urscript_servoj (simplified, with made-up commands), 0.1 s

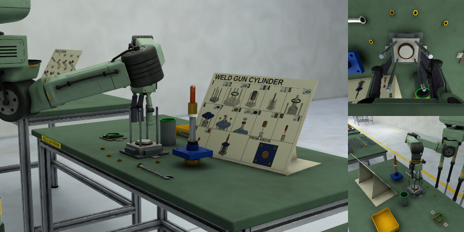R joints 49 104 -78 111 -73 96 -115, 665 64 120, 0 0 -100, 1 100 0, 69. Torso joints 570. Base. Camera -196 -1355 408, 56 81 -17, 82 -57 0
servoj([0.8631, 1.8117, -1.3687, 1.9425, -1.2709, 1.6679, -2.0096])
rq_move(108)
set_torso([0.570])
set_base([0.000, 0.000, 0.0000])

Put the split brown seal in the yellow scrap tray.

servoj([0.8637, 1.8027, -1.3810, 1.9498, -1.2834, 1.6585, -2.0072])
set_base([0.000, 0.000, -0.0002])
